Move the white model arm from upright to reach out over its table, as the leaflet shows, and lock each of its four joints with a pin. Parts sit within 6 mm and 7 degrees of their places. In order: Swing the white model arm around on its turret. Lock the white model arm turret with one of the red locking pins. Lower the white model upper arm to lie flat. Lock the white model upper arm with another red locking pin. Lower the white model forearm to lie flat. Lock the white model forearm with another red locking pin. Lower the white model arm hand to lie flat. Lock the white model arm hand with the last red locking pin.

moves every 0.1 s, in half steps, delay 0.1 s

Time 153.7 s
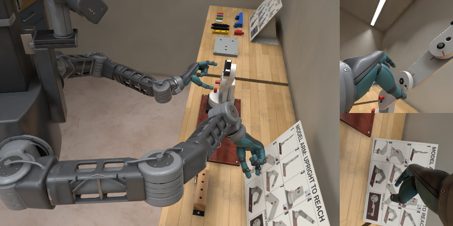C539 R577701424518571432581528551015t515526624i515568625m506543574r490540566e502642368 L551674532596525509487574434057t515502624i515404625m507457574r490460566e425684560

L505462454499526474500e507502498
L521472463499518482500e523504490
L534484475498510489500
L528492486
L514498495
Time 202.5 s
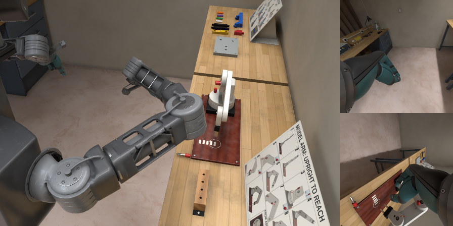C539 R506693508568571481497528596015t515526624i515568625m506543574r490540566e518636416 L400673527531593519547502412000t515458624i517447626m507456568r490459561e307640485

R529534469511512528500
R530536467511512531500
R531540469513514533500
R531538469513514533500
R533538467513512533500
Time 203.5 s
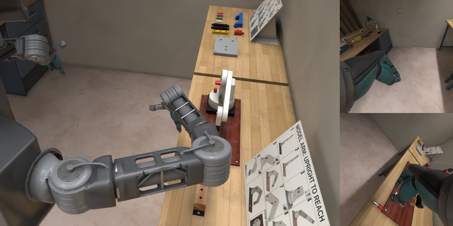C539 R520713492517598491510508599017t515525624i515569625m506543574r490540566e533649386 L400673527531593519547502412000t515458624i517447626m507456568r490459561e307640485

R533540467511514531500
R534542468513514530500
R530550470512512527500
R524558475510510523500
R513558487505506514500
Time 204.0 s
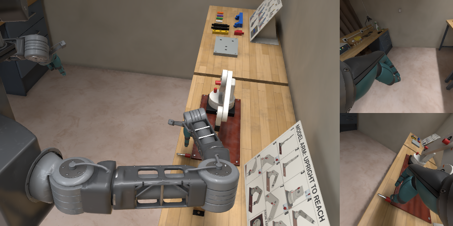C539 R528725484489599501521501598017t515525624i515569625m506543574r490540566e535654372 L400673527531593518547502412000t515458624i517447626m507456568r490459561e307640485

R504550495
R499532502
R499514502
hold
hold
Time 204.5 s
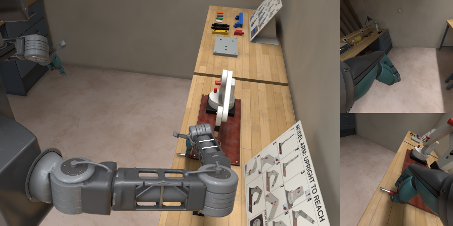C539 R529736482483598504523500597017t515525624i515569625m506543574r490540566e535657372 L400673527531593519547502412000t515458624i517447626m507456568r490459561e307640485

hold
R501514498500498500500
R502526497500496500500
R501530498
R500526500
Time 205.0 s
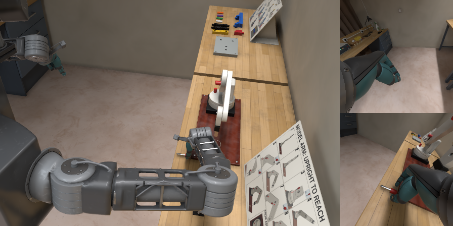C539 R530739482483599503521500598017t515525624i515569625m506543574r490540566e535657372 L400673527531593519547502412000t515458624i517447626m507456568r490459561e307640485

R499518502
R500510500
hold
hold
hold
R502502501t500505500i500495500e500494503
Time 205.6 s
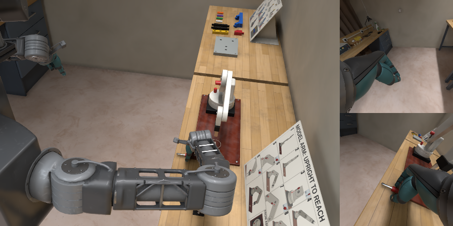C539 R529742482483598503521500598017t515524624i515569625m506543574r490540566e534659374 L400673527531593519547502412000t515458624i517447626m507456568r490459561e307640485

R502502504
Ri500495500
Rt499505500i500495500
Rt499505500i500495500
Rt500506500i501495500
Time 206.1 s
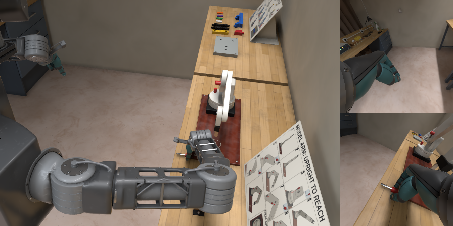C539 R530742482483599503521500598010t515528625i515563626m506543574r490540566e534658375 L400673527531593519547502412000t515458624i517447626m507456568r490459561e307640485

R500504500t500507499i501495500
Rt500507499i501495500
Rt500503499i500499499
Rt500507498i501495498m500500499
Rt500511497i501491497m500500497r500500497
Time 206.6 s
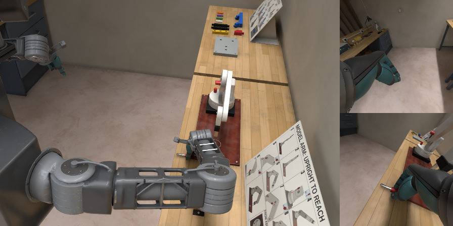C539 R530742482483599503521500598005t516531625i516559626m506543574r490540566e534658375 L400673527531593519547502412000t515458624i517447626m507456568r490459561e307640485

Rt501514496i502488496
Rm500500497r500500497 Li500502499
Rm500500497r500500497
R500498500m500500497
R500478500m500500497r500500497
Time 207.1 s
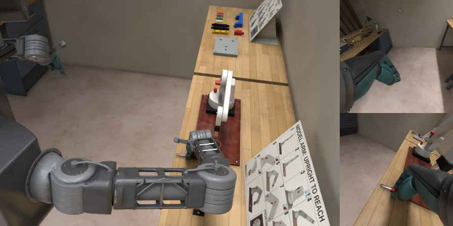C539 R530742482483599503521501598004t516532625i517558625m506543570r490540561e534658375 L400673527531593519547502412000t515458624i517446625m507456568r490459561e307640485

R500454500t501511497i501491497m500500497r500501497
R502436501502502501500t500508498i500495498m500500497
R502434501500506503500t500506499i500496499
R502448504502518507500m500501499r500501500
R502470507502530511500
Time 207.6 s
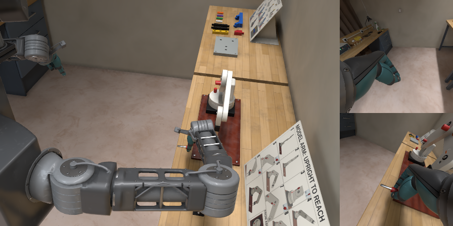C539 R530729483482598505525500597004t515532625i516559626m506544566r490541558e535655371 L400673527531593519547502412000t515458624i517446625m507456568r490459561e307640485

R504484508502536514500i501494498r500500501
R504488508502538514500
R505490506503538512500
R504490505503536512500
R502490507502536514500 Li501503499
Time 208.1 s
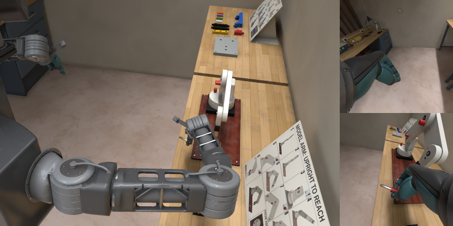C539 R531725485473595515556503583005t515532625i516559625m507544566r490541559e535654369 L400673527531593519547502412000t515458624i517446625m507456568r490459561e307640485

R504490508503536512500
R502490507503536512500
R502492507502536514500e500496510 Li500503499
R502492507502536514500e500494510
R504490508502536511500
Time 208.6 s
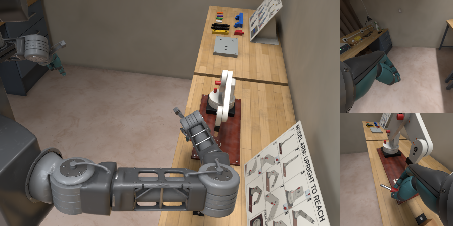C539 R531722487469591527579510560005t515532625i516559625m507544566r490541559e535654370 L400673527531593519547502412000t515458624i517447625m507456568r490459561e307640485

R502490507502536511500
R501490506502538514500
R501492506502538514500
R502490507503536512500
R502490507503536512500
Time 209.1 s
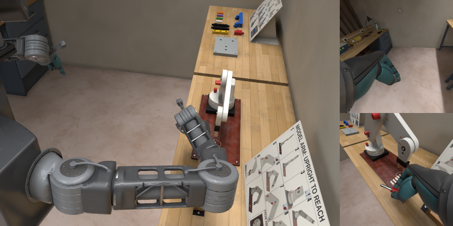C539 R532719489470587540593519530005t515532625i516559625m507544566r490541559e535654373 L400673527531593519547502412000t515458624i517447625m507456568r490459561e307640485

R502490507502536514500
R502490507502536514500
R501490508502536511500t501506498m500500501
R500492507502536511500
R501490508503536512500
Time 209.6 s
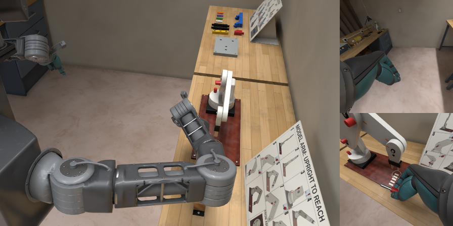C539 R533716492475582551595530498005t515532625i516559625m507544566r490541559e534655378 L400673527531593519547502412000t515458624i517447625m507456568r490459561e307640485

R502490507502536514500
R502490507502536514500
R501490508503536512500e495496526
R500490507503536512500e495492526
R500490507502536514500
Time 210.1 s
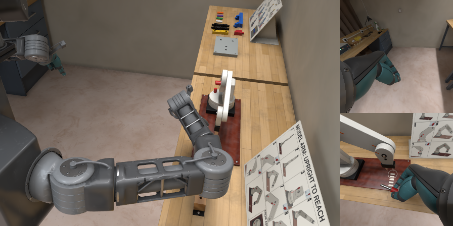C539 R533713494484578561585542468005t515532625i516559625m507544567r490541559e533655384 L400673527531593519547502412000t515458624i517447625m507456568r490459561e307640485

R501492508500536513500
R501490508502536511500
R501490508503536512500
R500490507502536514500
R500490510502536514500
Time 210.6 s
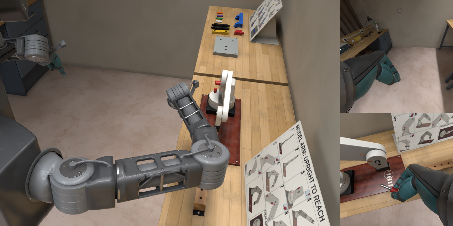C539 R534711496496575566564552444005t515532625i516559625m507544567r490541559e532654390 L400673527531593519547502412000t515458624i517447625m507456568r490459561e307640485

R500490510503536512500
R501490508503536512500
R500490507503536512500
R500490510502538514500
R500490510502536514500
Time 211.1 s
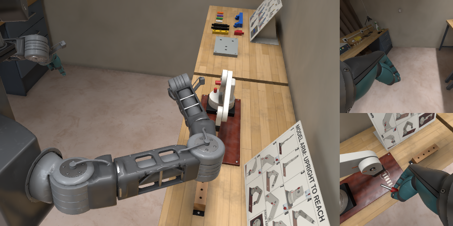C539 R535708499510574566535560428005t515532625i516559625m507544567r490541559e529655396 L400673527531593519547502412000t515458624i517447625m507456568r490459561e307640485

R500490510503536512500
R501490508502536514500
R501490508502536514500
R500490510502536514500
R504492508502534514500t502506499 Lt500497498
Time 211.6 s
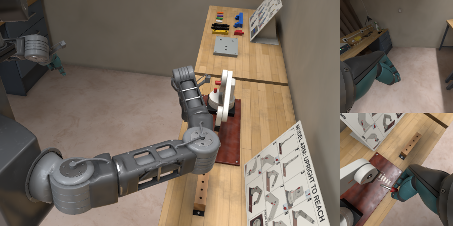C539 R535705501523575562501564423005t515532625i516559625m507544567r490541559e527655403 L400673527531593519547502412000t515458624i517447625m507456568r490459561e307640485

R518492503503524510500
R531496499501514506500
R525498497
R511498498500502500500 Lt500497499
hold
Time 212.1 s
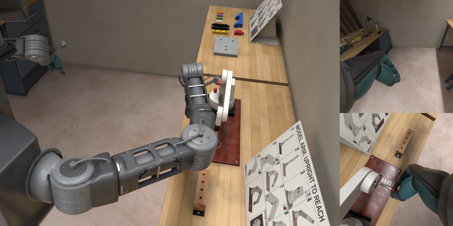C539 R540704501527576559484564425005t517532625i516559625m507544567r490541559e525655405 L400673527531593519547502412000t515458623i517447625m507456568r490459561e307640485

R502500501
hold
hold
R507500498499496494500t499506498
R514500498498494489500
R511500498499496492500
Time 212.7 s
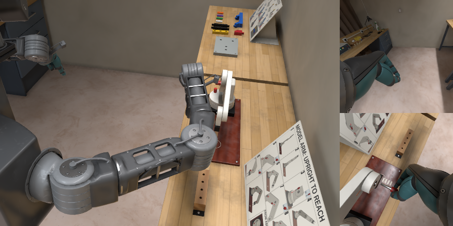C539 R541704501528576559486564425005t516532625i516559625m507544567r490541559e525654405 L400673527531593519547502412000t515458623i517447625m507456568r490459561e307640485

R506500499
R503500500
hold
hold
R508500499
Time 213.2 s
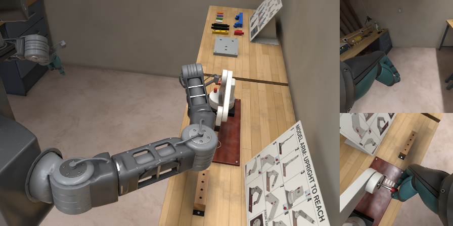C539 R543704501530575559489564424005t515532624i516559625m507544567r490541559e526654405 L400673527531593519547502412000t515458623i517447625m507456568r490459561e307640485

R518500496
R522500494
R521500496500502500500
R520500497
R517500498
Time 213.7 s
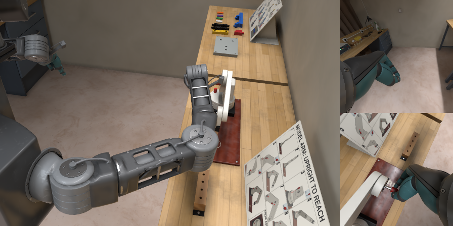C539 R547704500530575559489564424004t515532624i516559625m507544567r490541559e526654404 L400673527531593519547502412000t515458623i517447625m507456568r490459561e307640485

R512500497
R507500498
hold
hold
R500500500501500498500t501504499i501495499
R500500500504500498500t500501500i500498500
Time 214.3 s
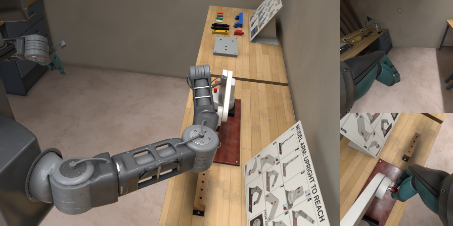C539 R549704500530575559489564424005t515532624i516559625m507544567r490541559e526654404 L400673527531593519547502412000t515458623i517447625m507456568r490459561e307640485

Rt500499500i500501500
Rt500497500i500503500
Rt500495500i500505500
R496500502t500493500i499509500m500499503r500499503
R483502502t500496500i499507500m500498504r500499505
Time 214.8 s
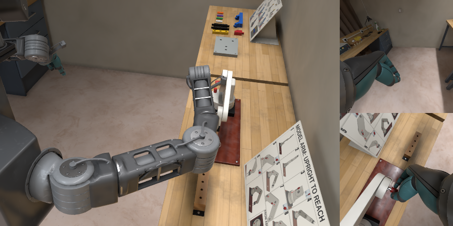C539 R550704500531573560489566425009t515529625i516562626m507545567r490541559e526654403 L400673527531593519547502412000t515458623i517447625m507456568r490459561e307640485

R471500505i499504500m500499504r500499505
R470492513m500499503r500500504 Li500503499
R483484519m500500502 Lt500496500
R497480523m500500502
R507480520r500500501
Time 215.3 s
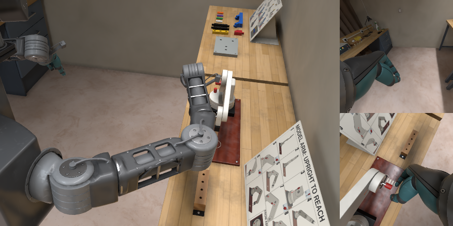C539 R544703502531573560489566425015t515525625i515569626m507543572r490540565e525654406 L400673527531593519547502412000t515459623i517447625m507456568r490459561e307640485

R513486513m500501502
R518494503
R520498497
R518500496
R511500498
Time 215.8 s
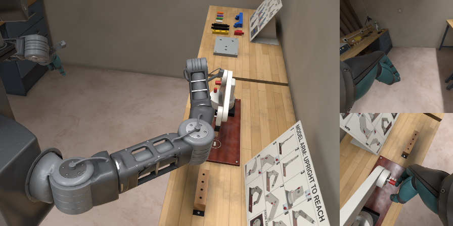C539 R547700505531574560489566425016t515525625i515569626m507543574r490540566e524653409 L400673527531593519547502412000t515458624i516446625m507456568r490459561e307640485

R506500499
R503500500
hold
hold
Li501503499
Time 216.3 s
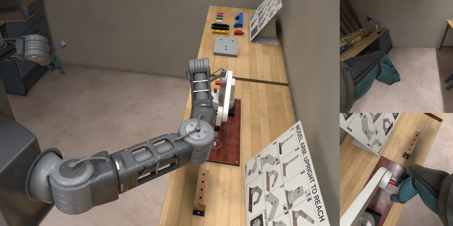C539 R549700505531574560489566425016t515525625i515569626m507544574r490540566e524653408 L400673527531593519547502412000t515458624i516446625m507456568r490459561e307640485

R497500500i500499499 Lt501497498
R479500504 Lt500504500i500497501m500501502r500501501
R456500509t500495500i500505500 Lt500516501i499486501m500501504r500501503
R430500512t500484500i500516500 Lt500523500i498479500m500500506r500501505
R413500514e492494514 Lt500520500
R402500516i500511500 Li499489499
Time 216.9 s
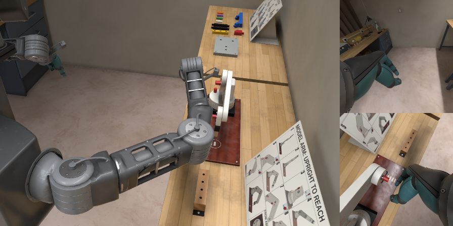C539 R541700506531573560489566425023t515520625i515574625m507544574r490540566e523653410 L400673527531593519547502412010t515470625i516435626m507457572r490460564e307640485

R399500516 Lt500504500i500496500
R399502516 Li500499500
R402500516
R419500514 Li500501500
R442500511 Lt500499500
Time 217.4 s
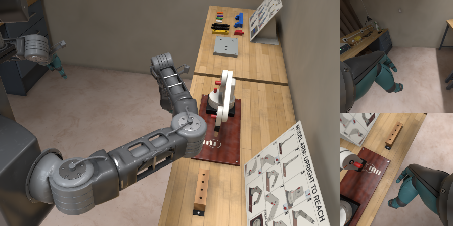C539 R514700511531573560490566425040t515509625i515584625m507544574r490540566e518653416 L400673527531593519547502412027t515482624i515424626m507456574r490460566e307640485

R465500506 Li500501500
R485500503
hold
hold
hold
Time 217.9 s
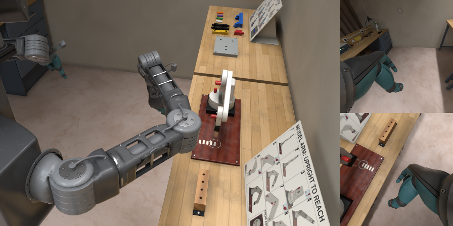C539 R505700512531573560489566425040t515509625i515584625m507544574r490540566e516653420 L400673527531593519547502412025t515481624i515425626m507456574r490460566e307640485

hold
hold
hold
hold
hold
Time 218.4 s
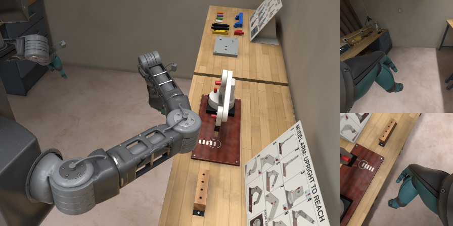C539 R505700512531574560489566425040t515509625i515584625m507544574r490540566e516653420 L400673527531593519547502412025t515481624i515425626m507456574r490460566e307640485

hold
hold
hold
hold
hold
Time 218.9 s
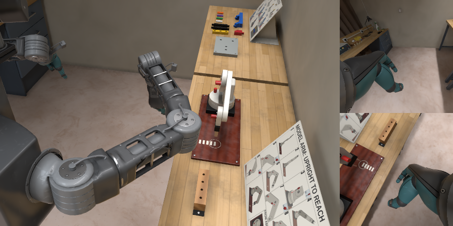C539 R505700512531574560489566425040t515509625i515584625m507544574r490540566e516653420 L400673527531593519547502412025t515481624i515425626m507456574r490460566e307640485

done
